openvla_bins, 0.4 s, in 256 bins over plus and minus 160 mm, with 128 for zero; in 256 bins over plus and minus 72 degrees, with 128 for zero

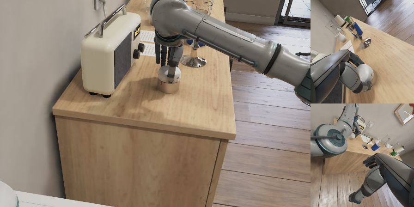R 454 -78 659, -7 82 56, -67 -46 59, 93, tips 15 -10 122, 21 103 119, 4 105 123, -13 105 119, -28 101 98. L 46 -86 875, -7 83 56, -14 55 -83, 54, tips 16 -12 123, 21 -80 123, 4 -83 123, -13 -77 119, -28 -75 108. Camera 470, 6 -83 -56

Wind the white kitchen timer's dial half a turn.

128 128 128 128 128 128 255 128 128 128 128 128 128 128 128 128 128 128 128 128 128 128 128 130 126 125 165 153 106 129 117 124 128 133 127 129 131 127 128 129 128 128 128 128
